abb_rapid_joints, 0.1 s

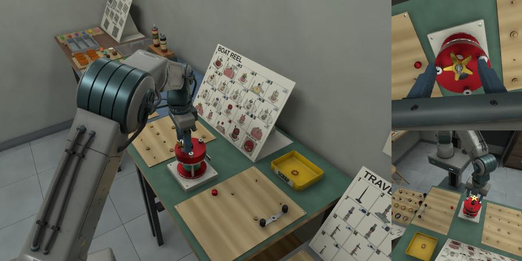R joints -34 39 24 84 -17 62 -121, 434 438 142, 0 -1 -100, -4 100 -1, 61. Torso joints 481. Camera 266 -257 731, 23 76 -61, 94 -33 -5
MoveAbsJ [-33.9,38.5,24.2,83.6,-17.0,61.9,-120.7], vmax, fine, tool0;
g_MoveTo 60.6;
Set_torso [480.7];

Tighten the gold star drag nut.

MoveAbsJ [-33.5,38.7,24.7,83.8,-17.2,61.8,-123.0], vmax, fine, tool0;
